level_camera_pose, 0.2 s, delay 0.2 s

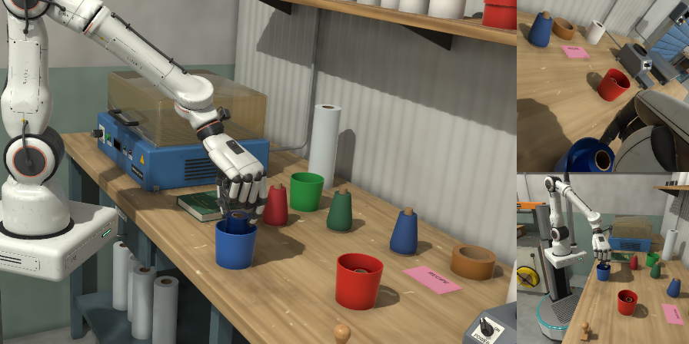R 0 594 1471, -1 100 0, 85 1 -52, 28, tips 20 32 177, 21 100 178, 9 64 89, -14 60 79, -31 59 73. Camera 715, 2 31 95, 100 -8 0
R500649618499600500585501448028t500500500i500500500m500500500r500500500l500500500

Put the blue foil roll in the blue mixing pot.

R500652618500600500585500448014t503525494i503476494r500500499l501500500
